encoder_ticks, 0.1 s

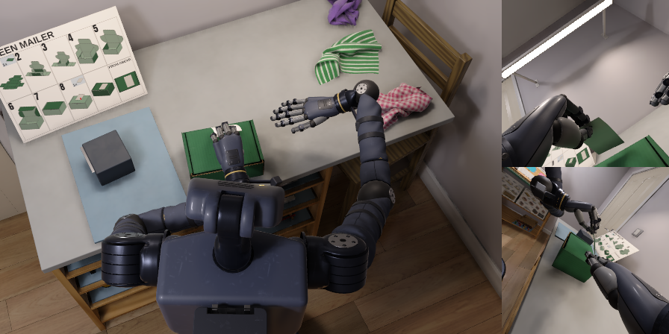R joints 51 25 -22 57 90 -97 -79, 598 -187 896, -2 33 -94, -6 94 33, 29, tips 56 104 74, 27 141 100, 5 153 102, -18 145 97, -40 123 85. L joints 34 14 -72 113 118 93 -108, 531 32 980, 85 22 -47, -46 -12 -88, 0, tips 16 -43 123, 21 -53 125, 4 -55 125, -12 -52 121, -28 -51 109. Torso joints 669. Base. Camera -381 -42 2307, 52 1 -86, 2 -100 0
2630,2328,1800,2701,3071,942,1144,29,56,104,74,27,141,100,5,153,102,-18,145,97,-40,123,85,2431,2209,1230,3336,3391,3105,816,0,16,-43,123,21,-53,125,4,-55,125,-12,-52,121,-28,-51,109,669,0,0,2048

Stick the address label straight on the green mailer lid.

2628,2328,1801,2703,3072,942,1144,29,56,104,74,27,142,99,4,153,102,-17,144,98,-40,123,85,2422,2209,1224,3318,3381,3100,836,0,17,-51,120,20,-45,122,4,-52,123,-12,-52,121,-28,-51,109,670,0,0,2048
